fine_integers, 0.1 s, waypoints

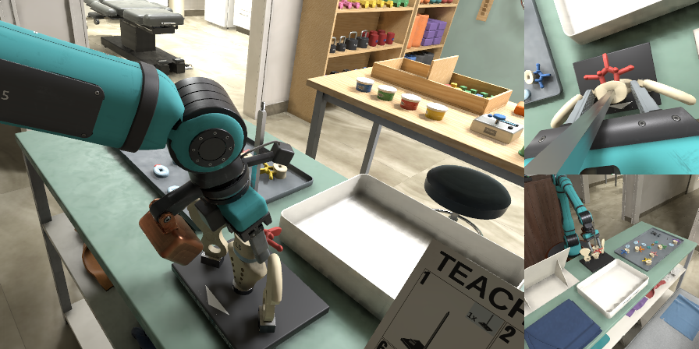R 622 -101 882, 38 3 -92, 0 -100 -3, 66. Camera 337 -446 1268, 56 65 -52, 79 -60 10
62204,-10053,88209,-30493,173,-6080,6558

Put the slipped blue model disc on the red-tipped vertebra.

61511,-10160,89193,-30460,36,-6108,6558
